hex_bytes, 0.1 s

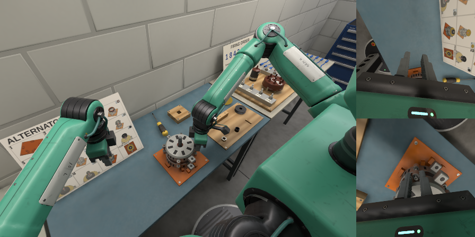R 92 606 427, -2 100 2, -9 1 -100, 17. L -228 485 293, 0 100 0, -28 0 96, 24. Base. Camera 700, 1 71 70, 100 -1 0

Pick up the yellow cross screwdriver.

7F77F8786800803839CAD800800800800800800C8D800800800
